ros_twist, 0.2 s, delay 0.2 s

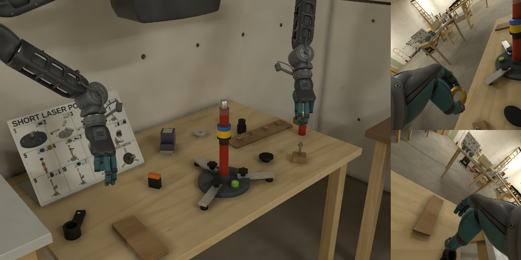R 134 -353 193, -5 -11 -99, 97 -23 -2, 68, tips 15 5 125, 23 88 125, 6 89 125, -10 40 66. L 269 338 204, 0 0 -100, -79 62 0, 42, tips 16 -17 124, 24 -73 125, 6 -74 125, -10 -43 56. Base. Camera 1100 -794 805, -71 56 -42, 63 77 -2

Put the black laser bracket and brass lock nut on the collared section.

right_twist: {linear: {x: 0.013, y: -0.003, z: -0.040}, angular: {x: -0.14, y: 0.19, z: 0.70}}
right_gripper: {position: 0.066}
right_thumb: {thumb_x: 0.000, thumb_y: 0.006, thumb_z: 0.001}
right_index: {index_x: 0.005, index_y: 0.002, index_z: 0.000}
right_middle: {middle_x: 0.000, middle_y: 0.005, middle_z: 0.000}
right_ring: {ring_x: 0.000, ring_y: 0.000, ring_z: 0.000}
left_twist: {linear: {x: 0.000, y: 0.000, z: 0.000}, angular: {x: 0.00, y: 0.00, z: 0.00}}
left_gripper: {position: 0.027}
left_thumb: {thumb_x: 0.000, thumb_y: 0.000, thumb_z: 0.000}
left_index: {index_x: 0.000, index_y: 0.000, index_z: 0.000}
left_middle: {middle_x: 0.000, middle_y: 0.000, middle_z: 0.000}
left_ring: {ring_x: 0.000, ring_y: 0.000, ring_z: 0.000}
cmd_vel: {linear: {x: 0.000, y: 0.000}, angular: {z: 0.00}}
